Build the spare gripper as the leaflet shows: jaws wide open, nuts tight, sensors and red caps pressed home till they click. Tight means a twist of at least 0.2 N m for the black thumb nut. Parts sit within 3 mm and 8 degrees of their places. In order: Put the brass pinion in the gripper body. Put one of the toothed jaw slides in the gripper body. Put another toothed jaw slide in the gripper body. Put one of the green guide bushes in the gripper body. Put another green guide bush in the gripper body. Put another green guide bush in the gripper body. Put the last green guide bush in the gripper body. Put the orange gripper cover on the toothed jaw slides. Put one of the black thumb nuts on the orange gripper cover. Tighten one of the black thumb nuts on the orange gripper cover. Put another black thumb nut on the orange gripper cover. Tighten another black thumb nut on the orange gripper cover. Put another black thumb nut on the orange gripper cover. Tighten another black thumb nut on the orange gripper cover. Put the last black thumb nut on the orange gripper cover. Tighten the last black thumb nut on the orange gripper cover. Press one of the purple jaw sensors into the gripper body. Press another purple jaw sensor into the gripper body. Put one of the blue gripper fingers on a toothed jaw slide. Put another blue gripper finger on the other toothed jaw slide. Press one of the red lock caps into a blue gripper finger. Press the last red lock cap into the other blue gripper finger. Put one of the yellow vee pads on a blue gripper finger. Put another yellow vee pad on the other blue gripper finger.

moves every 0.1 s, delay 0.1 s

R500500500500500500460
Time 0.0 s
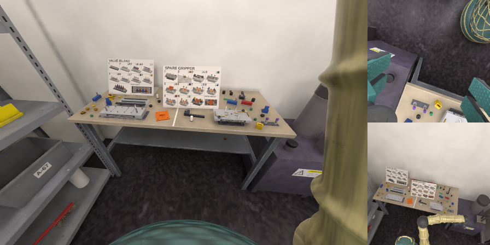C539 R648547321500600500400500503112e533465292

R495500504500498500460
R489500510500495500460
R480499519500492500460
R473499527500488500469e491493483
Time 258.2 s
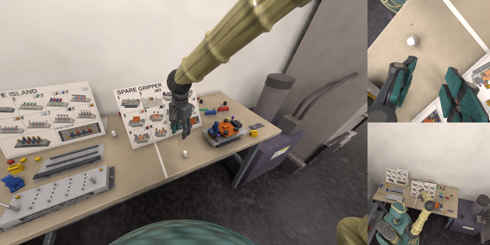C539 R496598355501600501421501562048e566464292

R492502498e498502504
Re500501502
R500500500
hold
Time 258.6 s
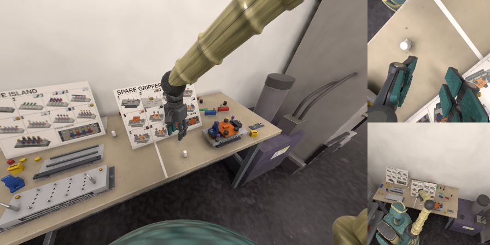C539 R493598354502600501419501559048e564465295

hold
B500500507
B500500521
R498500500 B500500535
B500500548
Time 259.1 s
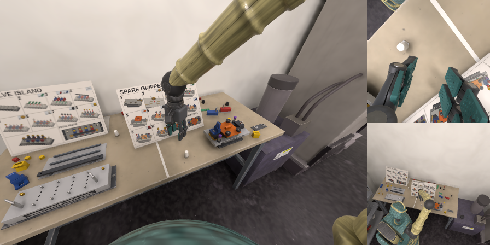C539 R493598354501600501419500559048e564465295

B500500559
R499500500 B500500566
B500500571
B500500572
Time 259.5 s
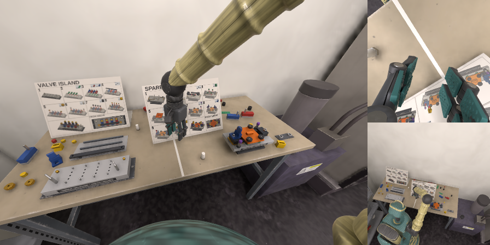C539 R492598354501600501419501559048e563465295

B499500569
B499500563
B500500554
B500500543
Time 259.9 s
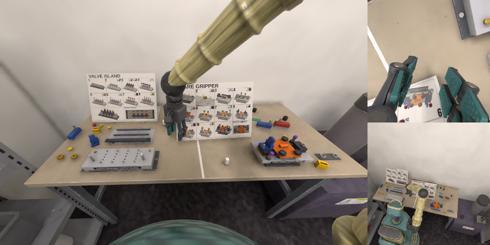C539 R492598354502600501419501559048e563465295

B500500529
R501499499 B500500514
R502499500500500501500
hold
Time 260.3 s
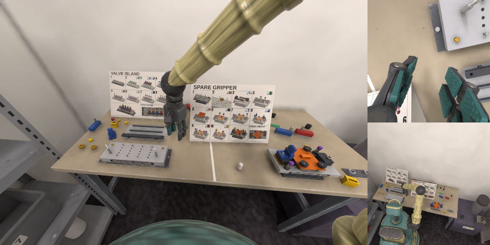C539 R492598354502600501419501559048e564465294

hold
hold
R490500502500497500500
R479501504500493500500
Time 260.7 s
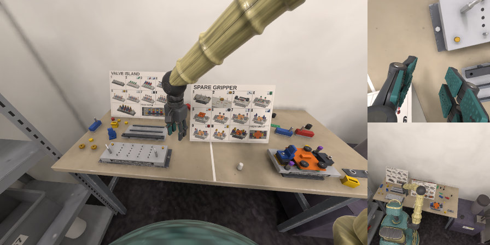C539 R493598354501600501419500559048e564465295

R467502507500489500500
R458502509500486500500e479513523
R453502510500485500500e476516526
R451503510500485500500e473517525
